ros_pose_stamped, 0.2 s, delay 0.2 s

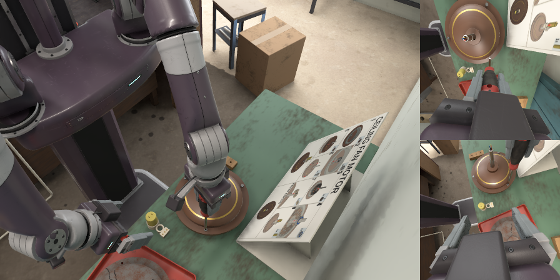R 373 -179 205, 4 57 -82, 100 -7 0, 94. L 472 -36 203, 0 0 -100, 97 -23 0, 33. Base. Camera 679 -282 865, -38 47 -80, 78 63 0
right_pose: {position: {x: 0.3730, y: -0.1792, z: 0.2050}, orientation: {x: -0.697, y: -0.650, z: -0.220, w: 0.207}}
right_gripper: {position: 0.0940}
left_pose: {position: {x: 0.4723, y: -0.0360, z: 0.2030}, orientation: {x: -0.785, y: -0.620, z: 0.001, w: 0.001}}
left_gripper: {position: 0.0332}
base: {forward: 0.0000, left: 0.0000, turn_left: 0.000}

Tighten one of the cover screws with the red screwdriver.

right_pose: {position: {x: 0.3729, y: -0.1791, z: 0.2050}, orientation: {x: -0.697, y: -0.650, z: -0.220, w: 0.207}}
left_pose: {position: {x: 0.4722, y: -0.0353, z: 0.2006}, orientation: {x: -0.849, y: -0.529, z: -0.001, w: -0.001}}
left_gripper: {position: 0.0234}
base: {forward: 0.0000, left: 0.0001, turn_left: 0.000}
